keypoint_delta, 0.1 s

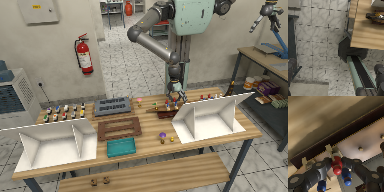R 182 749 996, 6 100 -1, 96 -6 -27, 11, tips 0 -14 145, 23 79 145, 0 14 146, -23 78 145. L 748 353 1200, 0 100 0, -98 0 -20, 126, tips 0 76 145, 23 -102 129, 0 -74 147, -23 -102 129. Base. Camera 850, -2 58 81, 100 3 0

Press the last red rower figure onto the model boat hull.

R500502500510499497489500503t500526486i500501500m500458472r500500500 L500500500t500500500i500499499r500499499 B500500500
